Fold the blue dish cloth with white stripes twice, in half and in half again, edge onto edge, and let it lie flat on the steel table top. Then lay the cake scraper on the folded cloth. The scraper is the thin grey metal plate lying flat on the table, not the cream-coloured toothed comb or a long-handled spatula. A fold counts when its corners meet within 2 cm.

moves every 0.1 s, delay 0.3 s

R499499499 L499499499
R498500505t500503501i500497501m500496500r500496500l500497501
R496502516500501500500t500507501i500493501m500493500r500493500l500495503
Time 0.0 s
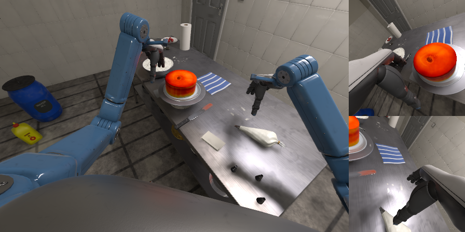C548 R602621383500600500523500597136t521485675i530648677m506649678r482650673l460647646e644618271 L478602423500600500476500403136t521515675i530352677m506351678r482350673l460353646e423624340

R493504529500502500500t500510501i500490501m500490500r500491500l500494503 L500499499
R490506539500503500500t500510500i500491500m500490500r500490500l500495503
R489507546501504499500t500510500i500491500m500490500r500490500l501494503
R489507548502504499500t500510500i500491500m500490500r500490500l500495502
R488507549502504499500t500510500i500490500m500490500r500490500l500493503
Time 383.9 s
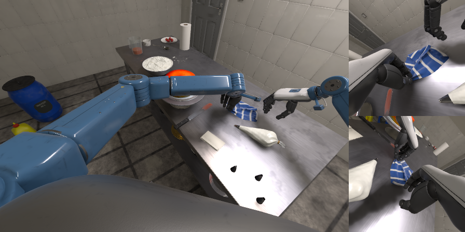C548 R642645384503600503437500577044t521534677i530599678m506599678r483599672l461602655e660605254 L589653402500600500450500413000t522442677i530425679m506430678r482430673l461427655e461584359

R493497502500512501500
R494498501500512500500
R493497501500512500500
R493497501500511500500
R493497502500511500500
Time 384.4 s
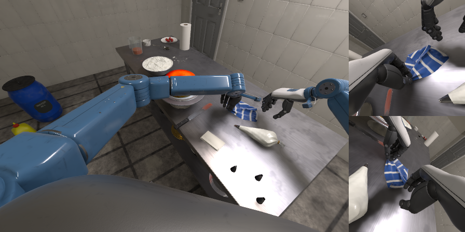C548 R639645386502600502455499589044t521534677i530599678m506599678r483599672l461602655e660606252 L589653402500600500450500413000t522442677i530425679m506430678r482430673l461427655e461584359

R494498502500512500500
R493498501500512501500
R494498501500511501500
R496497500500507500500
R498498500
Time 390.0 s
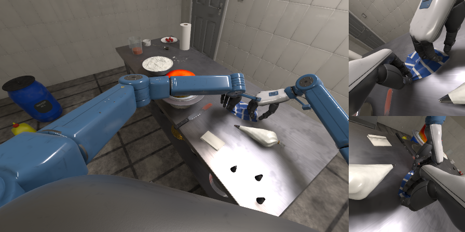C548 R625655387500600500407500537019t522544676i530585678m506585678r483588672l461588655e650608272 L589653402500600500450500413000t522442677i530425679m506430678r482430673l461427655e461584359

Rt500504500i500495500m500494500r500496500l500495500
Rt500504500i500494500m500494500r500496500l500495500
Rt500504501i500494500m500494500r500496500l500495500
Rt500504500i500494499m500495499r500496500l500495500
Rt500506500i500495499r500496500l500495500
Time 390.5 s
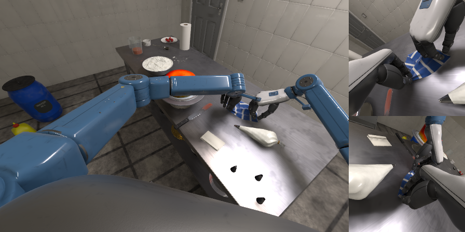C548 R625655387500600500407500537004t521551676i530577678m506575678r483581672l461580655e650608272 L589653402500600500450500413000t522442677i530425679m506430678r482430673l461427655e461584359

Rt500506500m500499500r500496500
Rt500506499r500496500
Rt500508499r500496500
Rt501507498i499496499m500498499r500496500
Rt502516495i499491497m500496498
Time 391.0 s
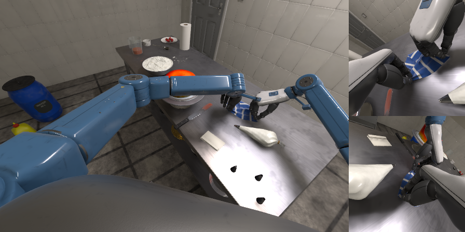C548 R625655387500600500407500537000t521556678i530572678m506570678r483574672l460573655e650608272 L589653402500600500450500413000t522442677i530425679m506430678r482430673l461427655e461584359

Rt503525490i498485494m501493496
Rt503527489i498483493
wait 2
R501490500500502500500 L498492497
R504482500500504500500 L497486495
R505477500500506500500 L497482494
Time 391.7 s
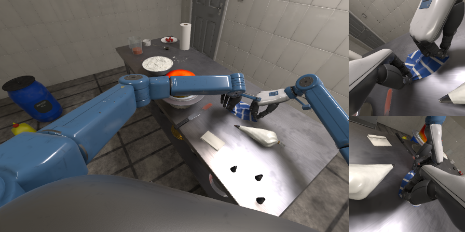C548 R624655387500600500407500537000t521560676i530573679m506569677r483570672l460573655e650608272 L589653402500600500450500413000t522442677i530425679m506430678r482430673l461427655e461584359

R505477500500506501500m500494497 L497483494
R506478500500506501500 L497483494
R505481500500505500500 L497485495
R502489499t501499500i500500499m500505500r500504500l501504500 L498491497
R500495499
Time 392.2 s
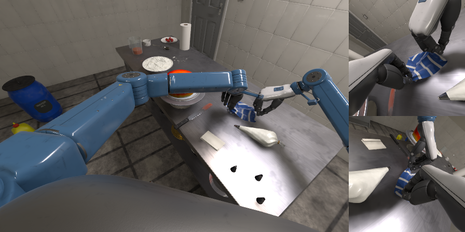C548 R627646388500600500411500545000t521560676i530573679m506569677r483570672l460573655e652605271 L588646400500600501450501413000t522442677i530425679m506430678r482430673l461427655e459582360

Rt501501500l500503500
Rt502513496i499492497m500498499 L499499499
Rt501508498i500495499m500498500
R498498499t501502499i500497499m500499500
Rt501501499i500498499
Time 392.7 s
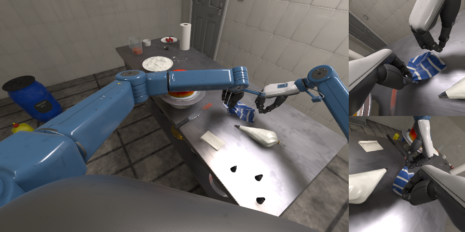C548 R628643388500600500412500548000t521559677i530575678m506573677r483574672l461576655e653603270 L588644399500600500450500413000t522442677i530425679m506430678r482430673l461427655e459581360

Rt501501499
Rt501503499i500498499
Rt501504499i500497499
R496501499500499498500t501500500i500501500m500503501r500503501l500503500 L499501499
R491503499499498495500t500488501i500512502m500514502r499512501l498513501 L499506499
R487507499498496493500t500477501i501518501m500519501r500521501l501516500 L499510499
R484510499498495492500t500477500i500521500m500521500r500516500l500514500 L499511499e505505498
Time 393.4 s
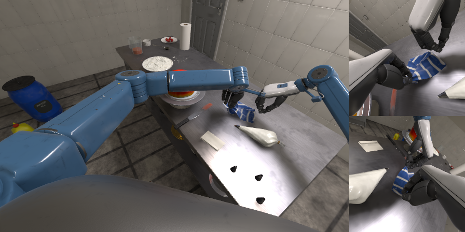C548 R628643388500600500412500548000t521559676i530575678m506572677r483574672l461577655e653604270 L588644399500600500450500413000t522442677i530425679m506430678r482430673l461427655e459581360

R487514498498495494500m500514499r500511499l501511499 L500511499e506504498
R492516498499497496500i499506499r500507499l500510500 L500511499
R497517498 L500510498
R498516497l500503500 L500509498
R499511497 L499506499
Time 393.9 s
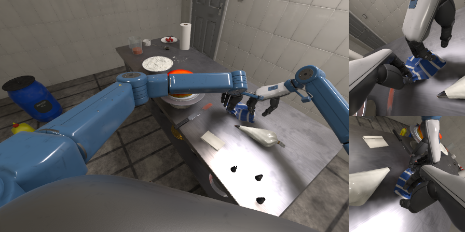C548 R623648387511599497410511541041t521535677i530598679m506597678r482595673l461596655e651604273 L588649399500600500450500413000t522442677i530425679m506430678r482430673l461427655e459583359

L499503499
hold
hold
hold
R499499500
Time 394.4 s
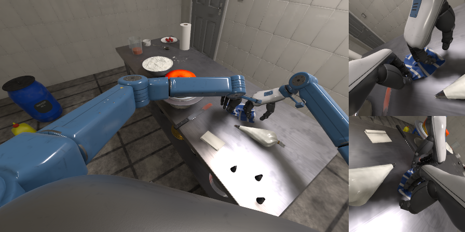C548 R623656387512599497409512540045t521533676i530599678m506599678r482600673l461603655e650607272 L588654399500600500450500413000t522442677i530425679m506430678r482430673l461427655e460585359

hold
hold
hold
L498498499
hold
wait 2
